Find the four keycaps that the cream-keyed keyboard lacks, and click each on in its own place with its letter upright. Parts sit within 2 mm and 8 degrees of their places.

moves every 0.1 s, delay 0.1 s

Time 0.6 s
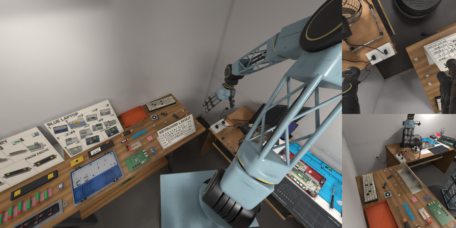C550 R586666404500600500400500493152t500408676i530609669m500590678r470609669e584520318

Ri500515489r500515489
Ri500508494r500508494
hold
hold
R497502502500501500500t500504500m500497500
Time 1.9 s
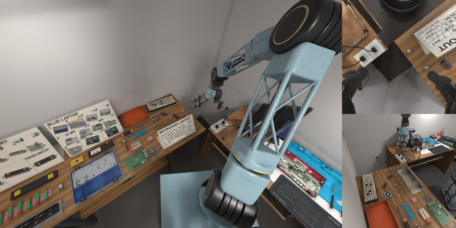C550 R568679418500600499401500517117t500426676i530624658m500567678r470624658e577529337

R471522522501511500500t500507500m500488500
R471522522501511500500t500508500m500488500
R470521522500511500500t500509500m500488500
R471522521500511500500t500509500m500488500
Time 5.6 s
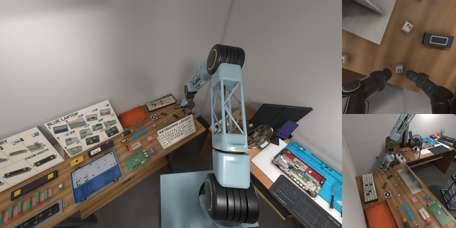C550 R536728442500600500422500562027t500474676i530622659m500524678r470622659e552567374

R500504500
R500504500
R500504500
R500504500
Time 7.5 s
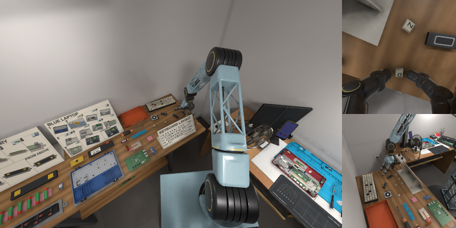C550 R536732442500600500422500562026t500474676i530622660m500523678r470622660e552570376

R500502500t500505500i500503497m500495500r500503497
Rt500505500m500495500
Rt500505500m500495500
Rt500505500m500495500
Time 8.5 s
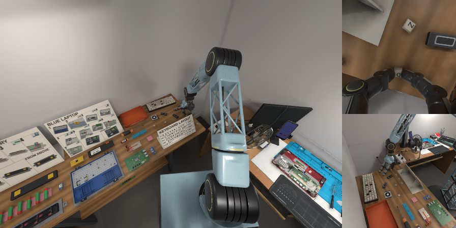C550 R536732442500600500422500562010t500480675i530618663m500513677r470618663e552570376

R497489503500498500500i500492506m500490496r500492506
R493477506500496500500i500492505r500493505
R483464512500490500500i500492505r500495503
R472459516500484500500i500493504
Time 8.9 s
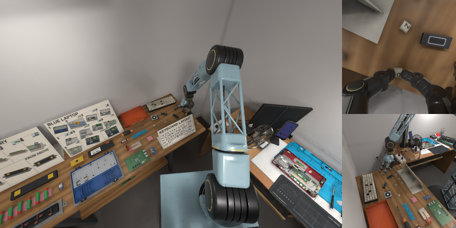C550 R533723444500600500417500556009t500481675i530608670m500513677r470607671e551565374

R457465519500478500500i500492504r500501499
R445475521500475500500
R437488521499473500500i500493504
R434496521500473500500i500493503
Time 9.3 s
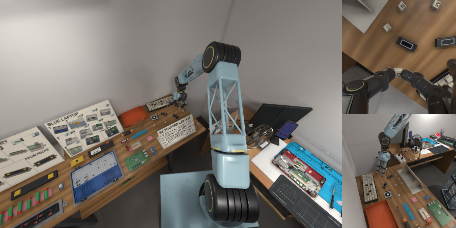C550 R512712453500600500403500525009t500481675i530600674m500513677r470603673e545566374

R434500521500473500500
R434500520500474501500
R435501520501474501500
R436502521501474501500
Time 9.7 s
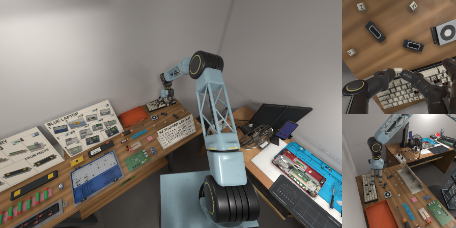C550 R488712460500600499400500491009t500481675i530594676m500513677r470603673e536575378

R443503520501477500500
R453505519501482500500
R467506516501488500500
R477507513501493501500
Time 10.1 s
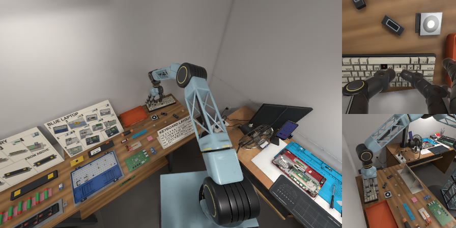C550 R466713468500600499408500461009t500481675i530594676m500513677r470603673e522590382

R486507509501496501500
R493505506
R497502503
hold
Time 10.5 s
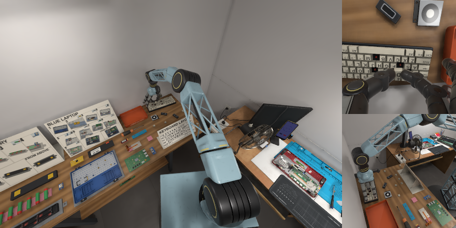C550 R460716472500600500410500456009t500481675i530594676m500513677r470603673e517599383

hold
R501499500
hold
hold
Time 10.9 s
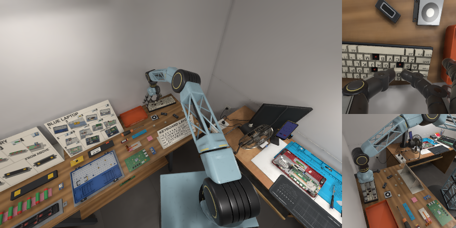C550 R460716472500600500410500457009t500481675i530594676m500513677r470603673e517599383

R499503500
R499506500
R498510499500501500500
R498510499
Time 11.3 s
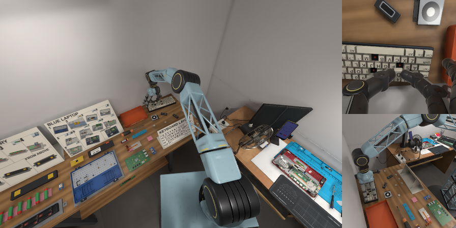C550 R460718472500600500410500457009t500481675i530594676m500513677r470603673e516601383

R498511499500501500500
R499511500
R499509500500501500500
R500506500
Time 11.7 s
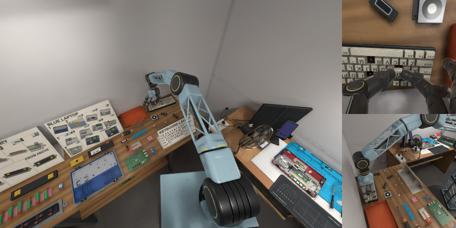C550 R459723472500600500409500458009t500481675i530594676m500513677r470603673e515604384

R500503499
hold
R500500500
hold
R500500500
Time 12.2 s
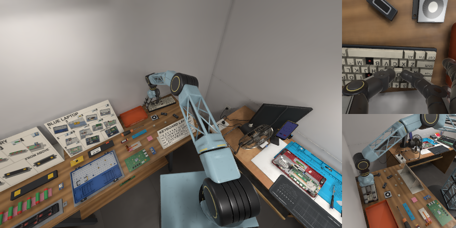C550 R459724472500600500409500458009t500481675i530594676m500513677r470603673e515605384

hold
Rt500505498m500493497r500504498
Rt500502499m500497499r500501499
Rt500499500m500501500r500501500
Rr500499501
Rt500499500m500501500r500496503
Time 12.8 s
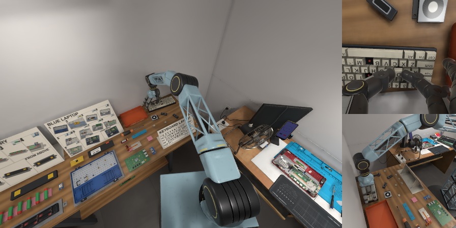C550 R459724472500600500409500458011t500480675i530594676m500514678r470604673e515605384

Rt500499500
Rt500496500i500504498m500504500r500502499
Rt500496500
Ri500508496m500505500r500510494
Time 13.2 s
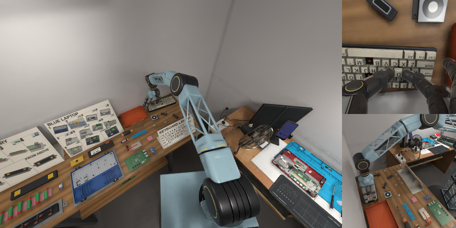C550 R459724472500600500409500458016t500478676i530596675m500517678r470601675e515605384

Rt500499500i500517491r500508495
Ri500520488r500513490
R499497499i500519488r500509493
R497494498499500501500i500512491m500501500r500513490
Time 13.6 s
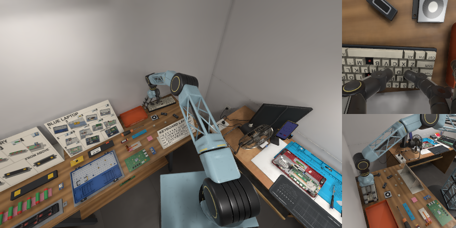C550 R459724472500600500409500458022t500476676i530614666m500521678r470612668e515605384

R493493497498500503500i500508494r500511491
R491496496498500505500i500504496
R490500496498500505500i500502498
R491502496498500504500i500502498r500503497
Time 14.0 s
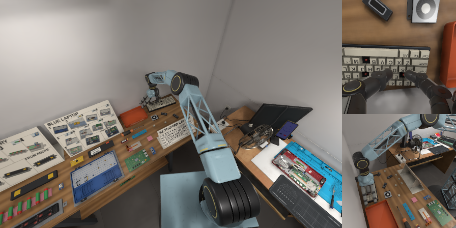C550 R456721470495600498409495458022t500476676i530622659m500521678r470622660e516604384

R494505497i500505496
R498506499r500504496
R500507499500500501500i500503497
R500506500
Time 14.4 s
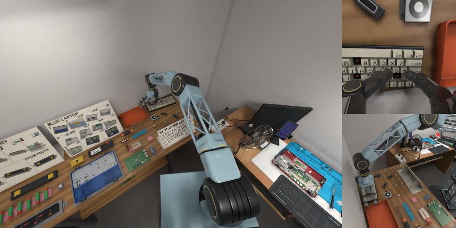C550 R454723470493600496409492459022t500476676i530624658m500521678r470622660e516606384

R500506500
R499507499t500499501
hold
R499504499t500498502
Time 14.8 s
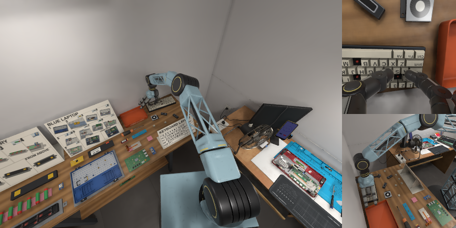C550 R454724470492600497409492459021t500477675i530625657m500521678r470622660e516606385

R499498499
R499491499
R500491500
hold
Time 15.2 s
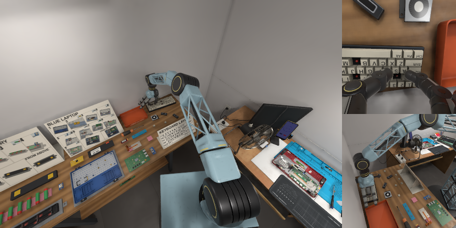C550 R454722469492600497409491459023t500475677i530625657m500521678r470622659e517604384

Rt500501499
hold
R501498499500501500500t500499499m500502500
R506491494500504500500t500498500m500503500
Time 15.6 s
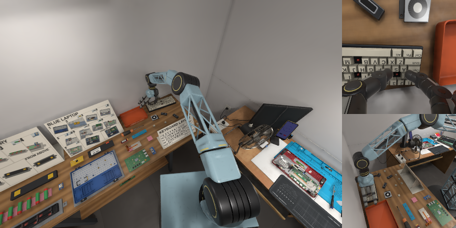C550 R454721470492600496409491459022t500476676i530625657m500521678r470622660e517605384

R512484488500509500500
R520483480500522499500
R526488474500534499500
R527494471500540499500
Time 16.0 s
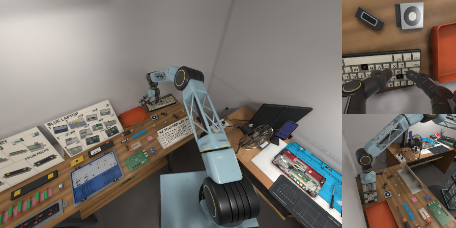C550 R459716464492600499402492480026t500474676i530625657m500524678r470622660e522587381

R527496472499542498500
R527498472499545498500
R527499472499547498500
R529499471498548498500
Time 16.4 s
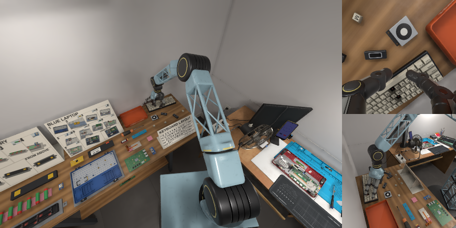C550 R471715452494600503410493542027t500474676i530625656m500524678r470622660e520570373

R530499470498549499500
R530500470498549499500
R529499469498549498500
R529499470498550498500
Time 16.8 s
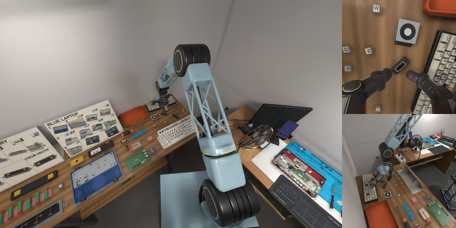C550 R483715440497600504459495591027t500474676i530625656m500524678r470622660e515559365

R530500470498550499500
R531502470498550500500
R530503470498550500500
R527507472498546500500
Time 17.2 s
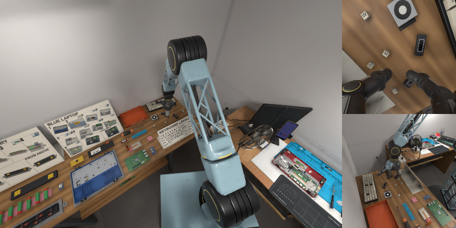C550 R496715427500600503531498595027t500474676i530625656m500524678r470622660e510552359

R524510476498540500500
R520514481499532500500
R514516486499522500500
R508516491499513499500
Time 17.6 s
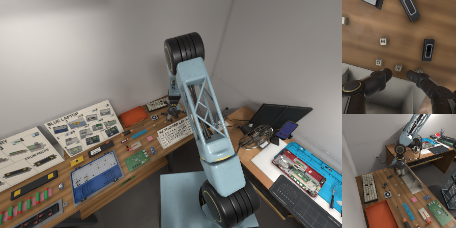C550 R505720417500600501576500565027t500474676i530625656m500524678r470622660e508553358

R504512496499506499500
R501508499500502500500
R501503500500501500500
hold
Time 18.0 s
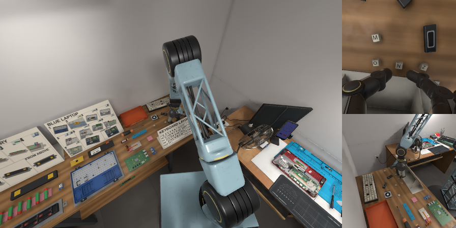C550 R506724416500600500582500558027t500474676i530625656m500524678r470622660e507555360

hold
R499503501
R499506501
R499509501500499500500
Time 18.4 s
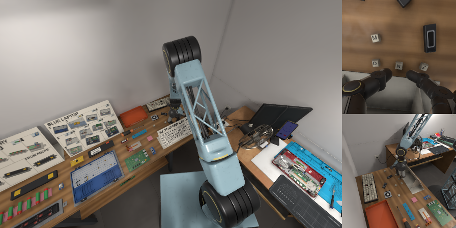C550 R506725416500600500582500557027t500474676i530625656m500524678r470622660e507556360

R499510501
R500511501
R500510501
R500508500
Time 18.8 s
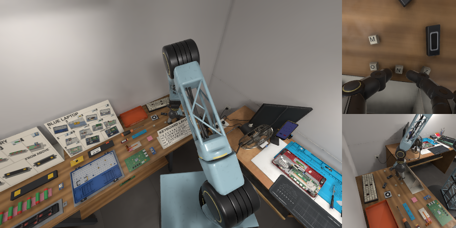C550 R506730417500600500581500558027t500474676i530625656m500524678r470622660e506559363

R500506499
R500504499
R500502500
R500501500
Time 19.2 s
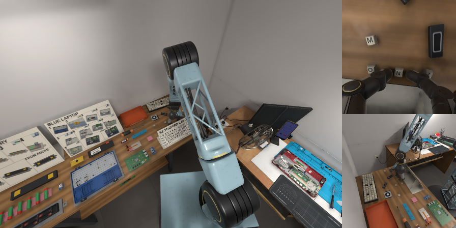C550 R506732417500600500581500558027t500474676i530625656m500524678r470622660e506561363

Rt500499500
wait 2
R500501500t500503500m500497500r500503497
R500502500t500505500m500495500
hold
Rt500505500m500495500
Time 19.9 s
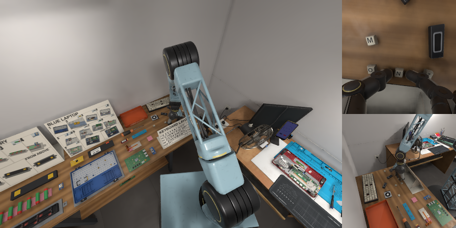C550 R506732417500600500581500558024t500475676i530625656m500522678r470621660e507561364

Rt500505500m500495500
Rt500505500
Rt500505500m500495500
Rt500505500m500495500
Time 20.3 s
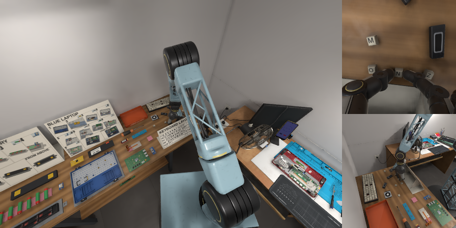C550 R506732417499600500581501558014t500479676i530625656m500516678r470621660e507561364

Rt500506500m500499500
Rt500503499i500499501m500497499r500503497
Rt500506497i500494505m500492496r500500499
Rt500507496i500493506m500487494r500496503
R501501501i500493506m500488495r500493505
